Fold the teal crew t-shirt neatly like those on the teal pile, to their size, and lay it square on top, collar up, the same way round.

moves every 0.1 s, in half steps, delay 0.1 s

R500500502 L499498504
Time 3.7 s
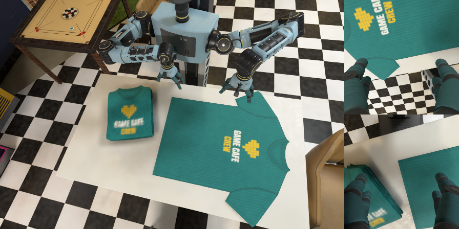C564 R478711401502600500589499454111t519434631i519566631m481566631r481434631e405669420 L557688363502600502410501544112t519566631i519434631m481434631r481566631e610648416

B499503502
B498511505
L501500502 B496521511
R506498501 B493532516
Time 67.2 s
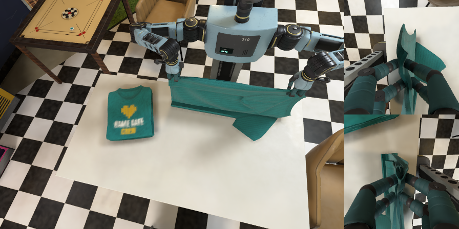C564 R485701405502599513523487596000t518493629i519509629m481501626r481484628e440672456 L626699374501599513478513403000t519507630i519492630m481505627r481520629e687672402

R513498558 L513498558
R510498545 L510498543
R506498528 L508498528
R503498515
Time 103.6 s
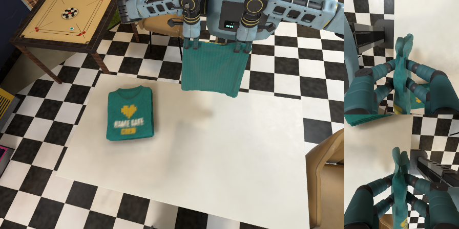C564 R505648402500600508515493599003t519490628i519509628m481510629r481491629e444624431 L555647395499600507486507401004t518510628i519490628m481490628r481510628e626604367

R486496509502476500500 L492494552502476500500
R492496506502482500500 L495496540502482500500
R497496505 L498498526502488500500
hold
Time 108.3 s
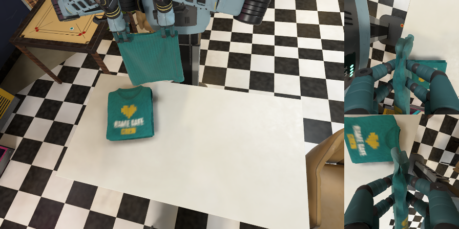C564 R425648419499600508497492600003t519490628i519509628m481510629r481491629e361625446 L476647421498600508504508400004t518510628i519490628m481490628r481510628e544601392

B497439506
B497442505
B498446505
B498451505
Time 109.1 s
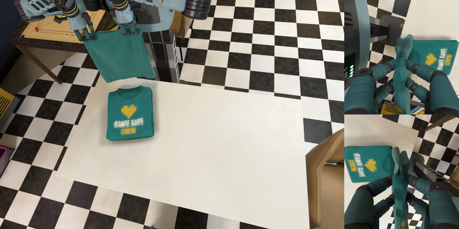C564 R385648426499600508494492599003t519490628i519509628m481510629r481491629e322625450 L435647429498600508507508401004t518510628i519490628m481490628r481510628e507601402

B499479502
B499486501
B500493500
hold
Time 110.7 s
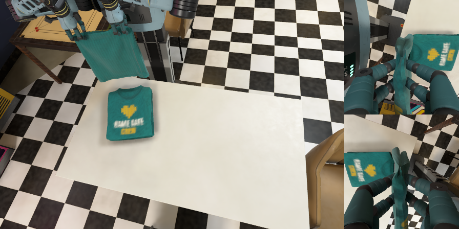C564 R378648427499600508494492599003t519490628i519509628m481510629r481491629e316625451 L428646431497600508507508401004t518510628i519490628m481490628r481510628e501601403

hold
hold
hold
hold
hold
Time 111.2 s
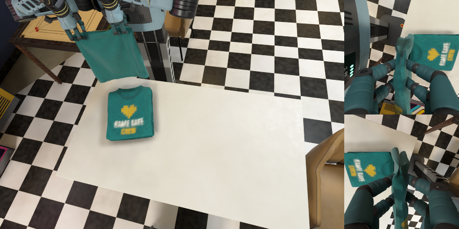C564 R378648427499600508494492599003t519490628i519509628m481510629r481491629e316625451 L428646431497600508507508401004t518510628i519490628m481490628r481510628e501601403

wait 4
R503508503e500508498 L503508503e500510500
R503522503e500524498 L503522503e500524500
R503542503e500542500 L503542503e500542498
R501558502e500556502 L502560500e500554498
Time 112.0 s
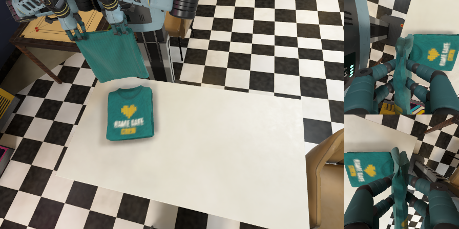C564 R378649427499600508494492599003t519490628i519509628m481510629r481491629e316627451 L428648431497600508507508401004t518510628i519490628m481490628r481510628e501604403

R502566500e500562502 L502566500e500560498
R502566500e500562500 L502566500e500562498
R503560503e500560500 L503560503e500560500
R503552503e500558498 L503554503e502558500
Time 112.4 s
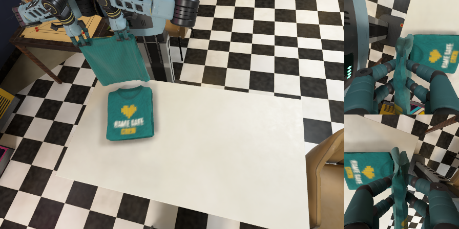C564 R378659426499600509494491599003t519490628i519509628m481510629r481491629e316637451 L428658430497600508507508401004t518510628i519490628m481490628r481510628e501613402

R503540503e503552495 L503542503e501552502
hold
hold
hold
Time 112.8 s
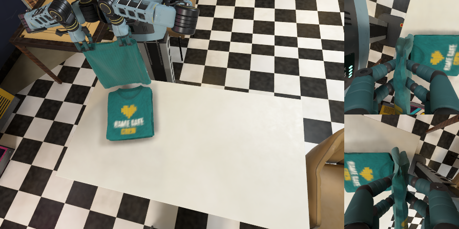C564 R378665426499600508494492599003t519490628i519509628m481510629r481491629e316643451 L428664431497600508507508401004t518510628i519490628m481490628r481510628e501619403

hold
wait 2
R505504495 L505504495
R509510486498500500500 L509510486
R515518473e505498487 L515518473498498500500
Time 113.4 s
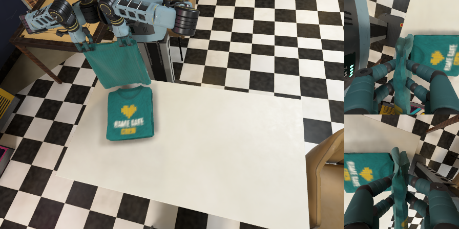C564 R378666426499600508494492599003t519490628i519509628m481510629r481491629e316643450 L428665430497600508507508401004t518510628i519490628m481490628r481510628e501620403

R517526463496500501500e508494485 L517524461496498501500
R516530457496500501500 L517530453
R515534454 L514534450
R511534453 L509536451
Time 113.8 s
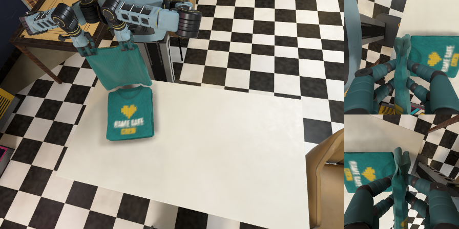C564 R380670420499600507494493600003t519490628i519509628m481510629r481491629e318643448 L430669424497600507507507401004t518510628i519490628m481490628r481510628e505623401

R509536451 L507538452496500499500
R505536450496500499500 L505538452
R504538449 L505538452
R503538451 L505540452
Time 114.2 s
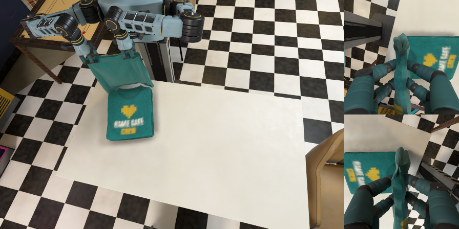C564 R381676413499600507495493600003t519490628i519509628m481510629r481491629e319645444 L431675416497600506507506400004t518510628i519490628m481490628r481510628e507626400

R503538451 L505540452
R503540451496498501500 L505540452498498500500
R505538452 L503538451
R505538452 L503536451496498501500
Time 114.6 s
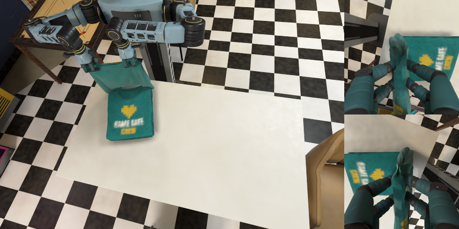C564 R382682405499600506495494600003t519490628i519509628m481510629r481491629e321648441 L432681409498600506507506400004t518510628i519490628m481490628r481510628e508630399

R505538452e513510478 L503536453
R505538452496500499500e513508480 L505538454
R505538452 L505538454496498501500
R505538452 L507540454
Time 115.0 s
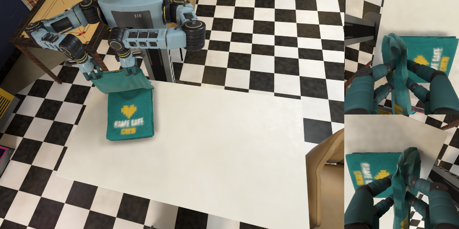C564 R382688397499600505495495600003t519490628i519509628m481510629r481491629e323649438 L432687401497600505507505400004t518510628i519490628m481490628r481510628e509634398

R505538452496500501500 L507540454496498499500
R505538452 L507540452496500499500
R507540454496498501500 L507540452
R505540454 L505538452496500501500
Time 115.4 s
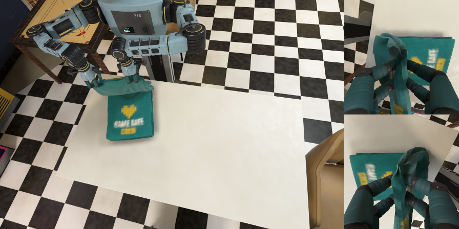C564 R383694389499600504495496600002t519490628i519508628m481510629r481491629e325651434 L433693394498600504507504400004t518510628i519490628m481490628r481510628e509637397

R504540456496498499500 L505538452
R502536457 L504536456
R501532461496500499500 L503532460496498499500
R501526467 L503526468
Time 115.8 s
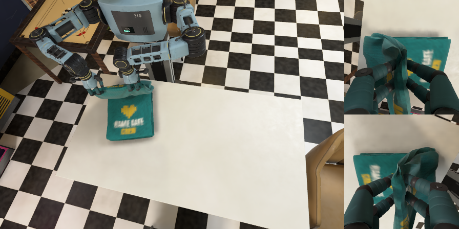C564 R383700382499600503494497600002t519490628i519508628m481510629r481491629e327654431 L433699386497600503507503400004t518510628i519490628m481490628r481510628e509640396

R503520476 L503520478
L503512486
L501506494
hold
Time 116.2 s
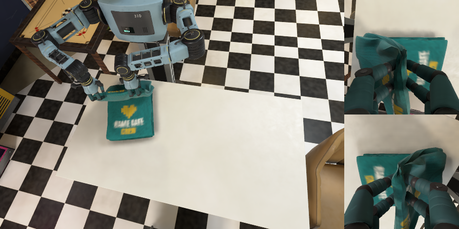C564 R383703378499600502495498600002t519490628i519508628m481510629r481491629e329655430 L433702382498600502507502400004t518510628i519490628m481490628r481510628e508641396

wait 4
R500498502
L500498502
hold
hold
hold
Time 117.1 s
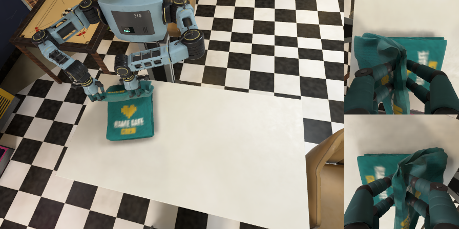C564 R383703378499600502495498600002t519490628i519508628m481510629r481491629e329655430 L433702382498600501508502400004t518510628i519490628m481490628r481510628e508641396

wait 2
R501502494 L503504495
R504508484 L505508487
R505514470 L506514473
R507520461 L509518463
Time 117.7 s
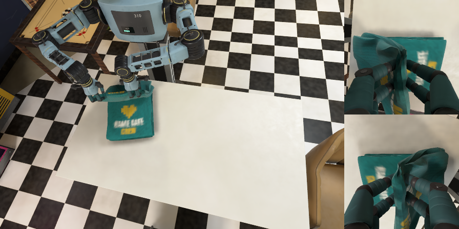C564 R384704376499600502495498600002t519490628i519508628m481510629r481491629e330655429 L433703380498600501508502400004t518510628i519490628m481490628r481510628e508642396

R508524457 L508522455
R508526455 L508526455498500501500
R508526457 L508528457
R508528459 L508532459
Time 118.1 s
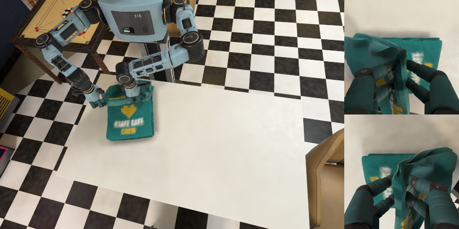C564 R385708369499600502495498600002t519490628i519508628m481510629r481491629e334657425 L434707373498600502507502400004t518510628i519490628m481490628r481510628e507644395

R505530460 L507532461
R505532462 L507532461
R503534462 L507534463
R505534462e529506480 L507534463
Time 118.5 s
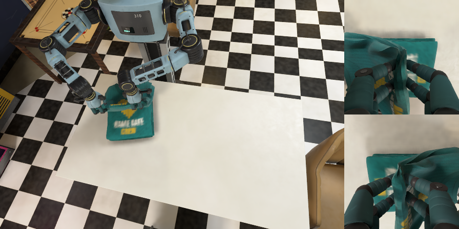C564 R385713363499600502495498600002t519490628i519508628m481510629r481491629e338659422 L435712367498600501507502400004t518510628i519490628m481490628r481510628e506647395

R503536462 L506536464
R502538464 L506538464
R502540464 L506540466
R502542466 L506542466
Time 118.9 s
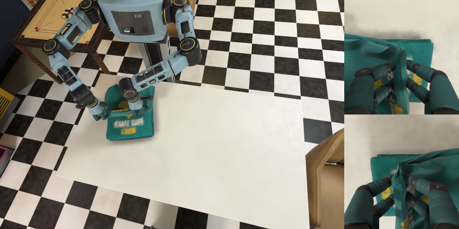C564 R386719357499600502495498600002t519490628i519508628m481510629r481491629e343660419 L436718361498600501507502400004t518510628i519490628m481490628r481510628e504651394

R503542468 L503542468
R503542470 L503542468
R503542470 L503542470
R503542470 L503542470
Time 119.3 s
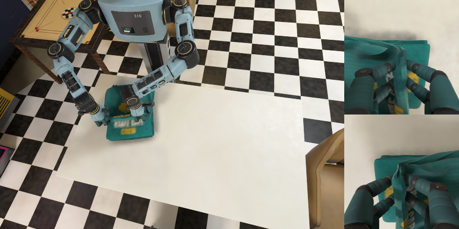C564 R386726351499600502495498600002t519490628i519508628m481510629r481491629e348663417 L437725356498600501507501400004t518510628i519490628m481490628r481510628e501654394

R504544472 L505544470
R504544472 L503544470
R503542476 L502542474
R503540478 L503538478
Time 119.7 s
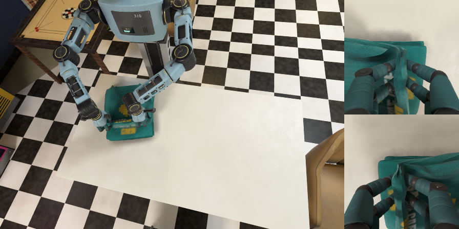C564 R387733347499600502495498600002t519490628i519508628m481510629r481491629e354666414 L437732351498600501507502400004t518510628i519490628m481490628r481510628e497659394

R504530482 L502530484
R503522488 L501524488
R501512494
R500506498
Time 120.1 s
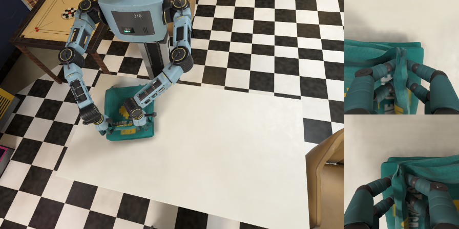C564 R387737344499600502495498600002t519490628i519508628m481510629r481491629e359668413 L437736348498600501507501400004t518510628i519490628m481490628r481510628e495661394

hold
R500500502498500501500
hold
hold
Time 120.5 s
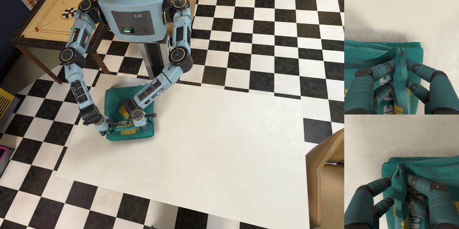C564 R387737344499600501495499600002t519490628i519508628m481510629r481491629e359668413 L437737348498600501507501400004t518510628i519490628m481490628r481510628e494662394

hold
R502494490t500524486i500467475r500536473 L502496490500500500500t501476486i500534475r500465474
R503490478t500514493i500478487m500475485r500524485 L503492478t501487493i500523486m500524486r500476486
R503484470t500491501i500506500m500503499r500496499 L503486468t501509502i500496500m500496500r500504500
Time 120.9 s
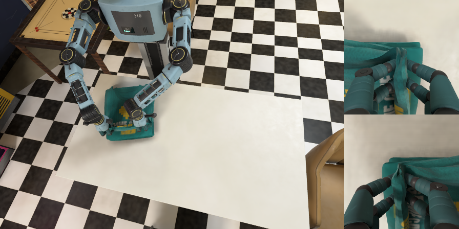C564 R387737342499600501495499600003t519489629i519509628m481510629r481490629e361668413 L437736347498600501507501400004t518510628i519490628m481490628r481510628e494662394

R503480468t499475502i500527503m500526502r500474502 L503480468t501526503i500474503m500475503r500525503
R503472478496500499500t499472502i500531503m500530502r500470502 L502472476t501528502i500470502m500471502r500529502
R503464488t500477501i500529502m500530501r500470501 L501466486496498501500t500524501i500471502m500470501r500530501
R501458496494500501500t500491500i500514500m500514500r500486500 L499458494494500501500t500509500i500487500m500487500r500514500
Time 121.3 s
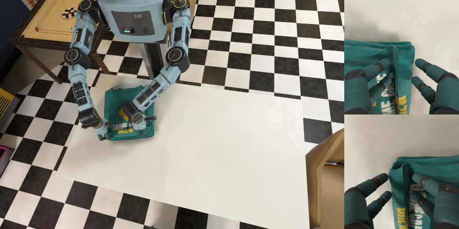C564 R388734338499600501495499600055t518463631i519535631m481535631r481465631e367666411 L437733342497600501507501400056t519537631i519465631m481465631r481535631e491661394

R500454502494500501500t500499500i500504500m500504500r500496500 L498456500492500498500t500501500i500496500m500497500r500503500
R501456504494500501500m500498500r500502500 L499454504494500499500i500501500
R500456508 L501456506
R499456512496500499500i500499500 L500458510496500499500
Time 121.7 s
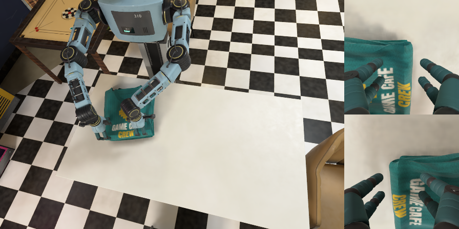C564 R387727337499600497495503600061t518462631i519539631m481539631r481461631e363664411 L437726342498600498507498400062t519539631i519461631m481461631r481539631e493657394

R498456516e470478507 L501458515i500501500
R497456520 L499458520
R499458522 L501458523498500500500
R497468520 L500468518
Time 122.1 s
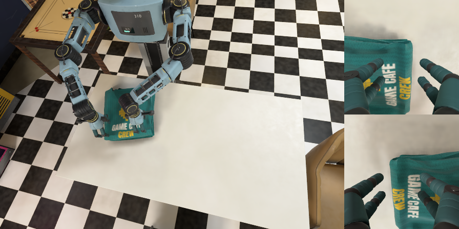C564 R387721340499600496495504600061t518462631i519539631m481538631r481462631e357661413 L437720344498600496507496400061t519539631i519461631m481461631r481539631e496653394

R501482515500500500500
hold
R501496504
hold
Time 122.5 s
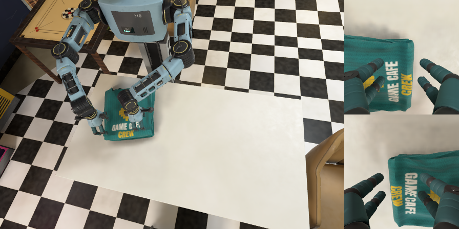C564 R387719341499600496495504600060t518462631i519539631m481538631r481462631e355660413 L437718345498600496507496400061t519539631i519461631m481461631r481539631e497652394

hold
hold
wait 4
R494492519t500488500i500511500m500512500r500488500 L506494520t500512500i500488500m500488500r500512500
R486484536502500500500t500485500i500514500m500515500r500485500 L510488537502500500500t500515500i500485500m500486500r500515500
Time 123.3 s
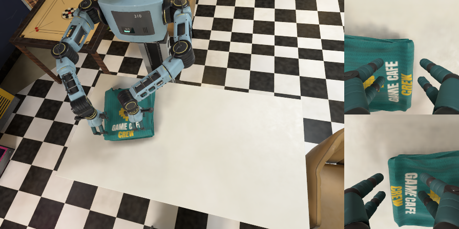C564 R387718341499600496495504600064t518460631i519540631m481539631r481460631e355660413 L437718346498600496507496400064t519540631i519460631m481460631r481540631e497652394

R471476563i500513500 L518478566504500501500t500513500i500487500m500487500r500513500e545478502
R462472586504500499500r500493500 L522470589506500501500e562468508
R458472601506500499500m500503500 L527468603506500501500e564470509
R458476609508500500500 L530472610508500500500
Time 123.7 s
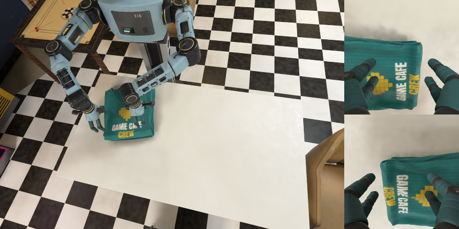C564 R382715352499600497495503600089t518447631i519552631m481552631r481448631e342659419 L440714356498600497507497400089t519553631i519448631m481448631r481552631e506648395

R462480610508500500500 L529478612
R466488609508500500500 L527486613506500499500
R468492612 L525492615
R470496612 L522498616
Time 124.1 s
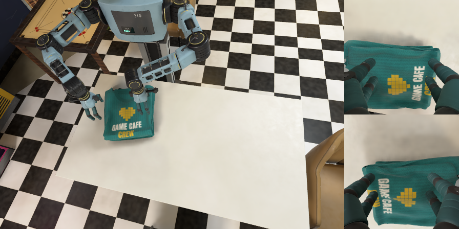C564 R376712368499600499495501600089t518447631i519552631m481553631r481447631e330658429 L443712373497600499507500400090t519553631i519447631m481447631r481552631e515645397

R469498614e437494576 L517500619
R471500614e443492577 L513502620
R471502616 L511502620
R473504617 L510502617
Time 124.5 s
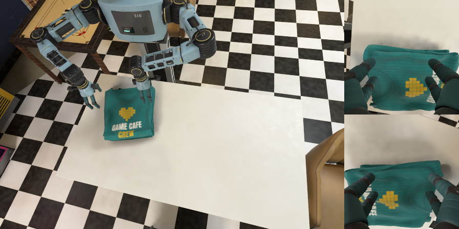C564 R371712385499600500495500600089t518447631i519552631m481553631r481447631e320657441 L445712391497600500508500400090t519553631i519447631m481447631r481552631e520645399

R476506611 L505502610e504492501
R483506601 L504502599e496490499
R487506581 L501504582
R494506562 L504506563
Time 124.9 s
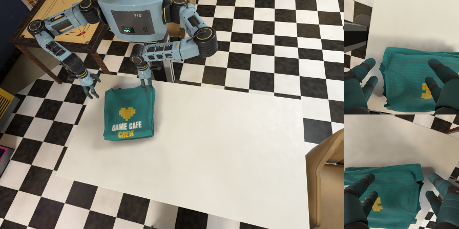C564 R368713400499600500495500600089t518447631i519552631m481553631r481447631e314657454 L446712406498600500507500400090t519553631i519447631m481447631r481552631e520643399

R497504540 L503504540
L503502521
L502500511502500500500
hold
